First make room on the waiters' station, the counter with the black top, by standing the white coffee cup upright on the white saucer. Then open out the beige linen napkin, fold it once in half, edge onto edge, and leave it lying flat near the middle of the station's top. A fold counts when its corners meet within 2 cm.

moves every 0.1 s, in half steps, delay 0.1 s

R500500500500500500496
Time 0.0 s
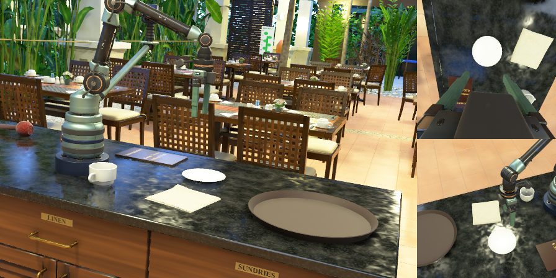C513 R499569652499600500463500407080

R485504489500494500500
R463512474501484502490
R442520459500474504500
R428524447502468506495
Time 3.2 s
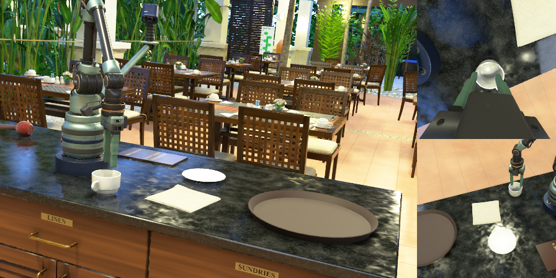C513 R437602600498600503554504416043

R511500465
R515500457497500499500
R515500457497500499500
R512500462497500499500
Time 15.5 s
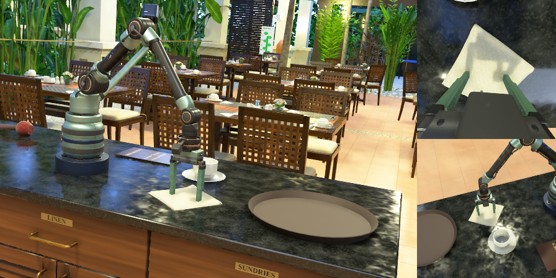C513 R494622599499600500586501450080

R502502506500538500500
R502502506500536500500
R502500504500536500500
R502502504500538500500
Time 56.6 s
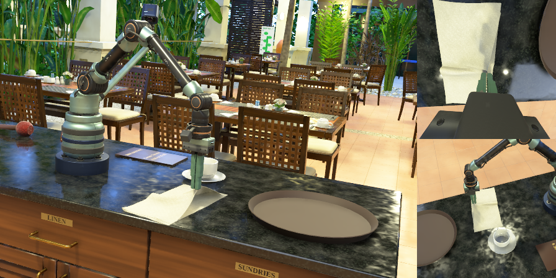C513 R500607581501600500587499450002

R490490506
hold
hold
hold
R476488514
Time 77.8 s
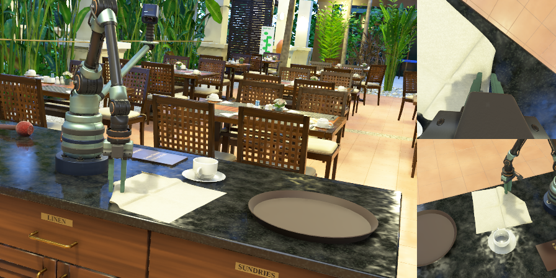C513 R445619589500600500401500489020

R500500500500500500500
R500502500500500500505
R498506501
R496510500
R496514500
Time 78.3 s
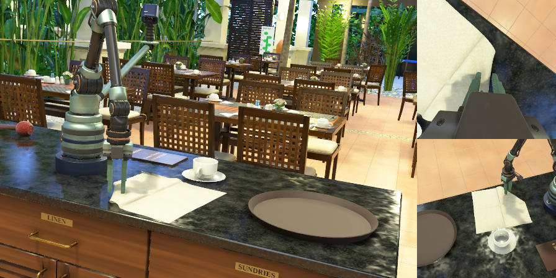C513 R444620589500600500401500489025

R500514500
R500510500
R500506500
R500502500
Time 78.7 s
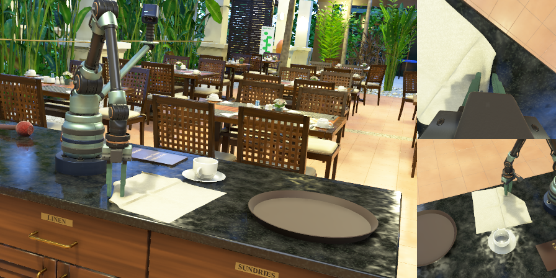C513 R444622589500600500401500489025

hold
hold
hold
R500502500
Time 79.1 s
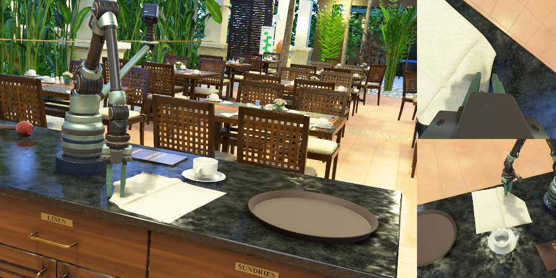C513 R444622589500600500401500489025

R500504500
R500504500
R500504500
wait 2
R500504500500500500488
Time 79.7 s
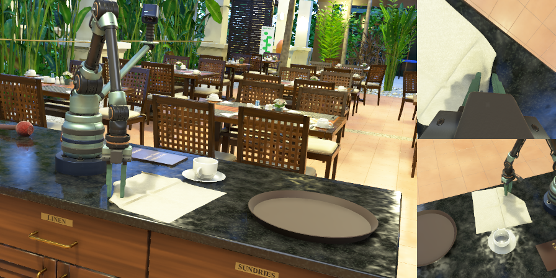C513 R444623589500600500401500489025

hold
hold
hold
R498504501500500500493
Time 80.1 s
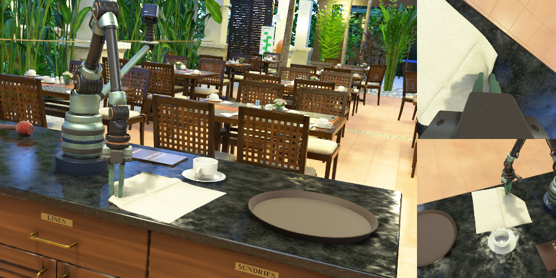C513 R445623589500600500401500489013

hold
R498504501500500500497
hold
R499502503500500500504
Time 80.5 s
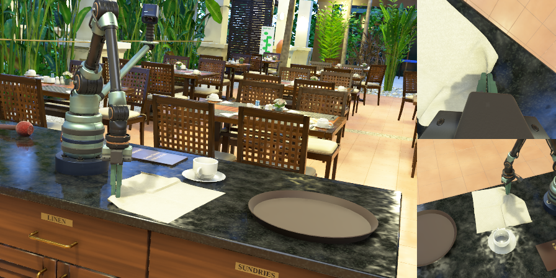C513 R445623589500600500401500489002

hold
R500500500
hold
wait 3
R504474500
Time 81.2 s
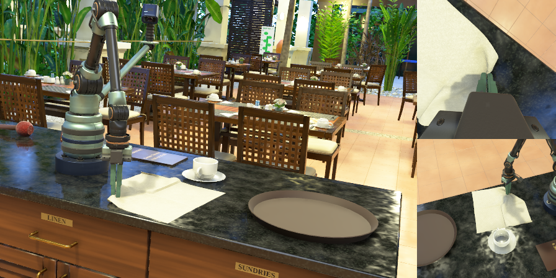C513 R444622589500600500401500489002

R509446501
R516432502
R523428503
R529430503
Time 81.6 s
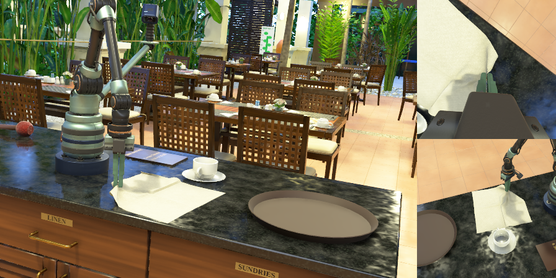C513 R446613589500600499401500489002

R535438505
R532450504
R525464503
R513482501
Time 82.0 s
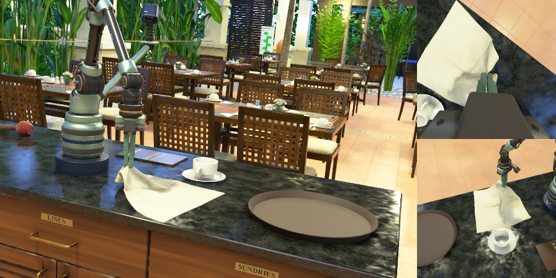C513 R454598590500600500401500489002

hold
R500500500
hold
hold
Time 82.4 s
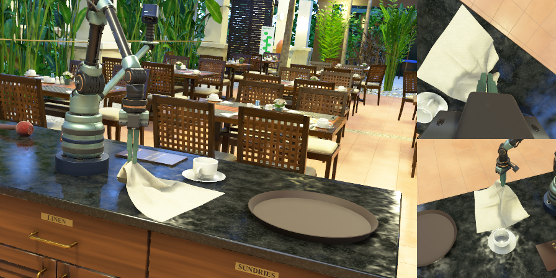C513 R455597590500600500401500489002

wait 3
R528512504
R554524506
R566532507
R568534508
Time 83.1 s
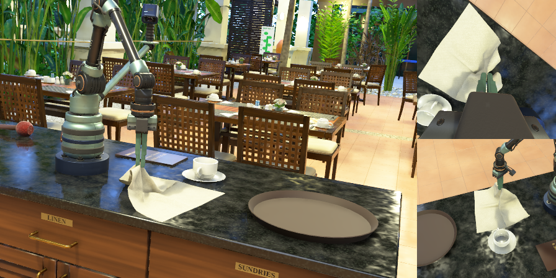C513 R464601591500600500401500489002

R557528507
R541520505
R523512503
hold
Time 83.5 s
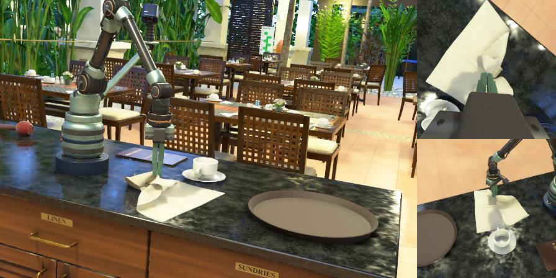C513 R474606592500600500401500489002

hold
hold
R500500500500500500500
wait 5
R509516501
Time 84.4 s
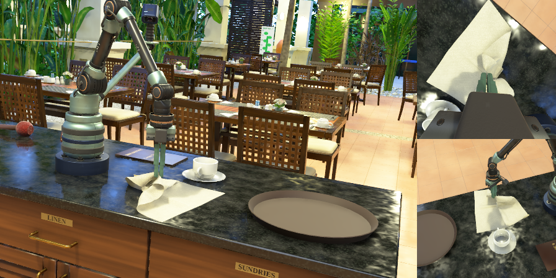C513 R474606592500600500401500489002

R520532502
R525540503
R525542503
R520538500
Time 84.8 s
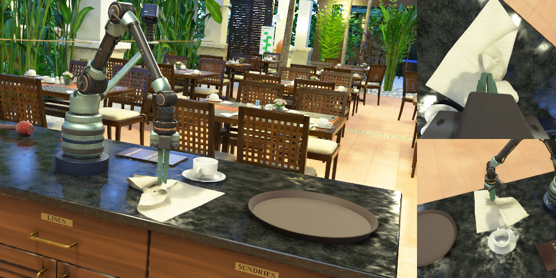C513 R477612593500600500401500489002

R513530501500500500514
R507516501
hold
R500500500
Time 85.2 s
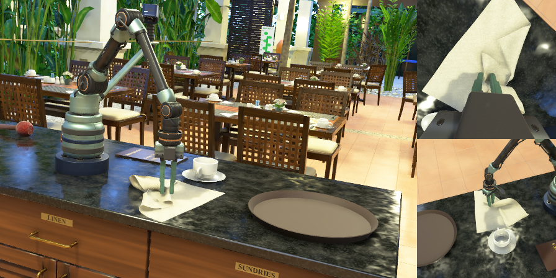C513 R481618593500600500401500489016

hold
hold
hold
hold
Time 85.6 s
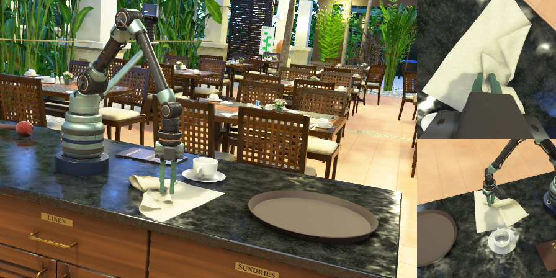C513 R481618593500600500401500489016

hold
hold
hold
hold
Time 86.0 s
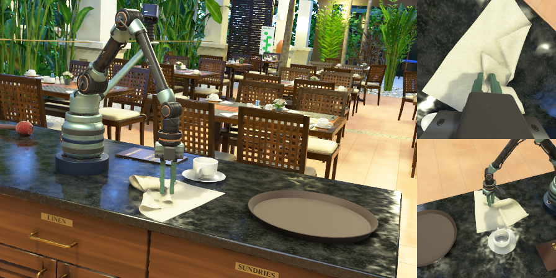C513 R481618593500600500401500489016

hold
hold
hold
hold
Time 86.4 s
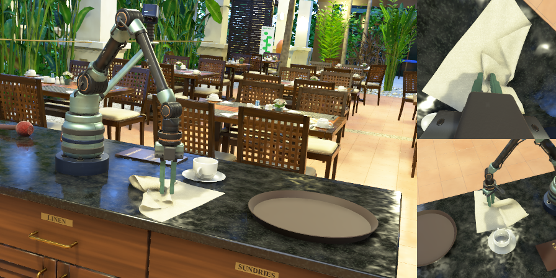C513 R481618593500600500401500489016

hold
hold
hold
hold
